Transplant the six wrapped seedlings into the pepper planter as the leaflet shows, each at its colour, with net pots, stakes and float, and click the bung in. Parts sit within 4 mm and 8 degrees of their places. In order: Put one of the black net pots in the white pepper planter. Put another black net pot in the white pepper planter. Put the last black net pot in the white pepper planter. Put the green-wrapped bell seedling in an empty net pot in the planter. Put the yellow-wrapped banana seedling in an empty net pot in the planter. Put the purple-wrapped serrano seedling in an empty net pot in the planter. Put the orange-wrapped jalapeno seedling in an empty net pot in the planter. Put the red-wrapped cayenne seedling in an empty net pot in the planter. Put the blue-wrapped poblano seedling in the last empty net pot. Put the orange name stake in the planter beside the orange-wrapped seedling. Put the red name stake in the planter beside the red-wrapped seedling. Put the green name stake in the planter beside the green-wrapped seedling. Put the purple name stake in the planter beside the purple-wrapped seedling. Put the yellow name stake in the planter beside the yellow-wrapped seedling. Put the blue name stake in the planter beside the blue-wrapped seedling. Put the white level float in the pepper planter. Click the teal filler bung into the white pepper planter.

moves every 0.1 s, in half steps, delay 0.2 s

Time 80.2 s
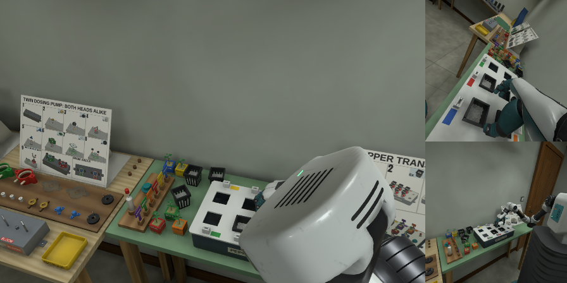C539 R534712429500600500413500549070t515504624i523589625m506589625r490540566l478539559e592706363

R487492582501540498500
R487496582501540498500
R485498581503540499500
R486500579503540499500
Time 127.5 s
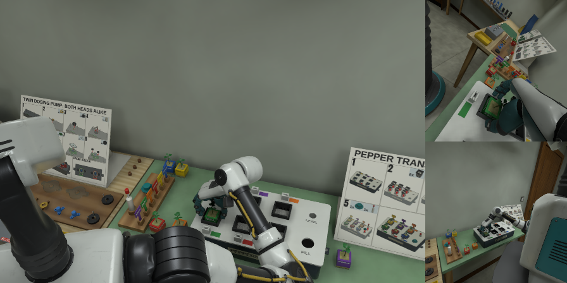C539 R489721436500600500406500534054t515512625i524581626m506581625r490540565l478539559e532695357

R499434502500502500500t500503500i499498500m500498500
R497412505500506500500t501508499i499496499m500496499r500500498l500500498
R490404519499516502500t500503500i500499500m500499500r500499500l500499500
R481416540498528503500t500499500
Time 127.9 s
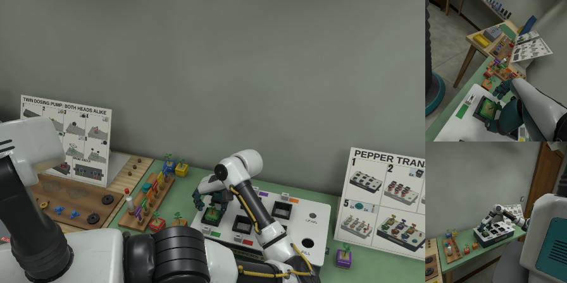C539 R489711437500600500407500536049t515515624i524579626m506579625r490541566l479539559e537689360

R473436559497538505500i500501500r500500501l500500501
R468454570497542505500
R468470575499544504500
R468480575499544504500
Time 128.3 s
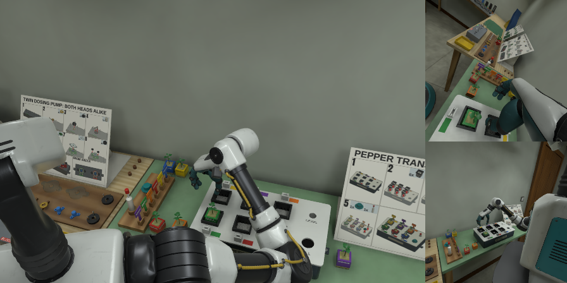C539 R485698446497600499416498555050t515515624i524579625m506579625r490540566l478539560e527693372

R469484573498542503500
R469488573498542503500
R468490575499542502500
R469494573499542502500
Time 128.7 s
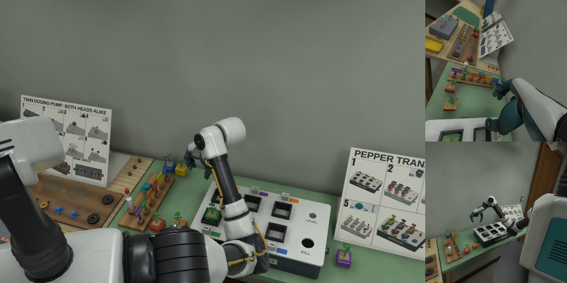C539 R479695461493600498435497576050t515514624i523579625m506579625r490540566l478539560e505698384

R467496572499542502500
R469500573499542504500
R469502573501542503500
R472506572501542503500
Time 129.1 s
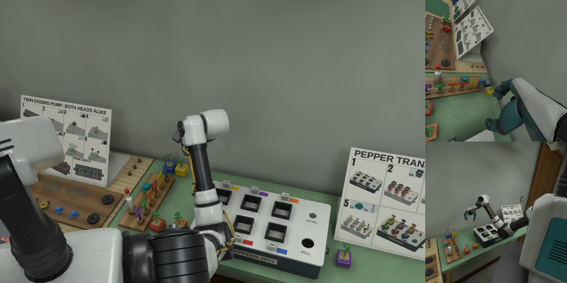C539 R473694475490599499459497591050t515514624i523579625m506579625r490540566l478539560e486696393

R469510573499544502500
R469516573499542502500
R468524570499542502500
R471534570501542503500
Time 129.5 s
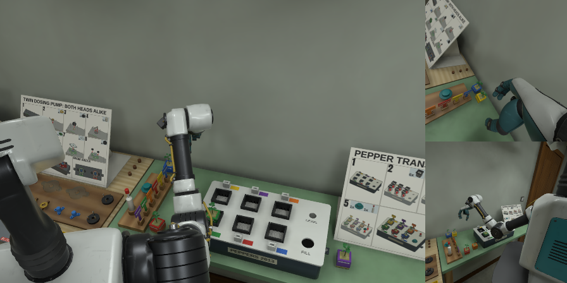C539 R467696490487599500486498599050t515514624i523579625m506579625r490540566l478539560e473690399

R473546566501542503500
R474560562501542503500
R478572552501540503500
R482582538501536503500
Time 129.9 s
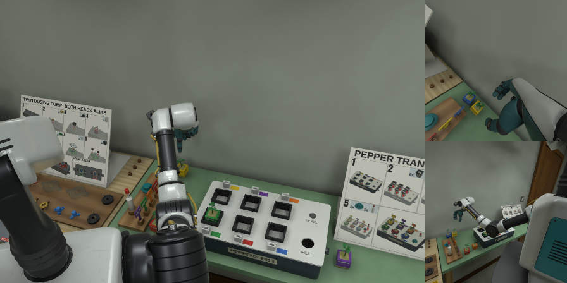C539 R462704503485599503513499599050t515514624i523579625m506580625r490540566l478539560e465684403

R490576522501528503500
R495564511500520500500
R499544502500512500500
R498528499500506500500
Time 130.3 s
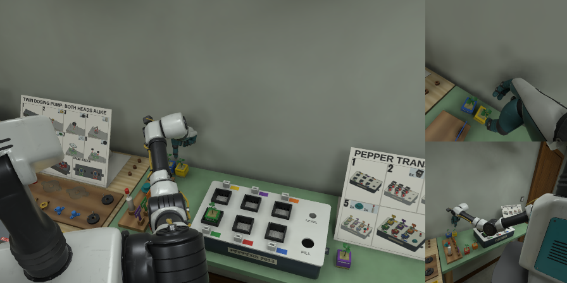C539 R459718510484599505533500594050t515514624i523579625m506580625r490540566l478539560e462682404

R499514497500504500500
hold
hold
hold
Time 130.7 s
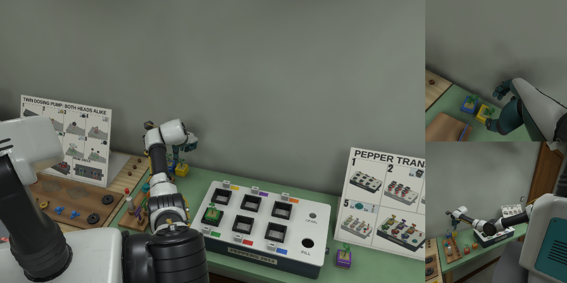C539 R459723510484599506536501593050t515514624i523579625m506580625r490540566l478539560e461681404

hold
hold
R499496494
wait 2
R499496497
hold
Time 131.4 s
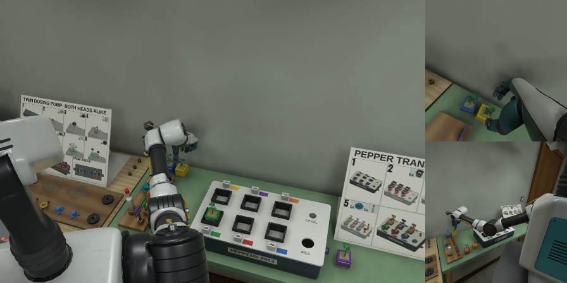C539 R459723509484599506536501593050t515514624i523579625m506580625r490540566l478539560e461682403

hold
R497508498502502501500
R497522498502504501500
R495546497
R496556499501502498500
R497554498
R498540499
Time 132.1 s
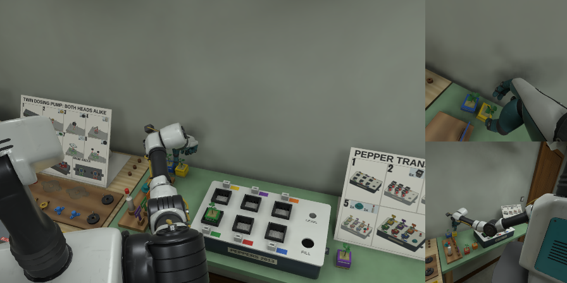C539 R459729509484598506538500593050t515514624i523579625m506580625r490540566l478539560e461682403

R499526497
R498518496
R498508496
R498506496
